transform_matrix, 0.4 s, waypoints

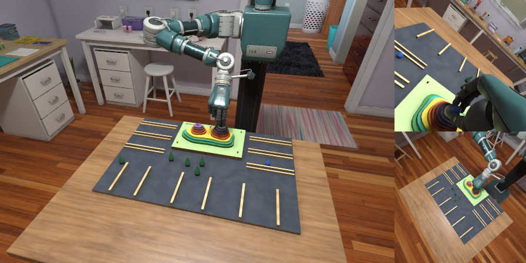R 481 -107 113, 8 -2 -100, 100 0 8, 8, tips 15 33 124, 23 58 125, 6 54 126, -10 43 56, -22 42 51. Camera 1282 -31 667, -78 -17 -60, -21 98 0
matrix: 0.000 0.997 0.075 0.481 1.000 0.002 -0.019 -0.107 -0.019 0.075 -0.997 0.113; gripper: 0.008; thumb: 0.015 0.033 0.124; index: 0.023 0.058 0.125; middle: 0.006 0.054 0.126; ring: -0.010 0.043 0.056; little: -0.022 0.042 0.051

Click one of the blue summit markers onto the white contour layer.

matrix: -0.001 0.997 0.075 0.481 1.000 0.002 -0.019 -0.107 -0.019 0.075 -0.997 0.108; gripper: 0.000; thumb: 0.015 0.044 0.121; index: 0.022 0.051 0.123; middle: 0.006 0.049 0.123
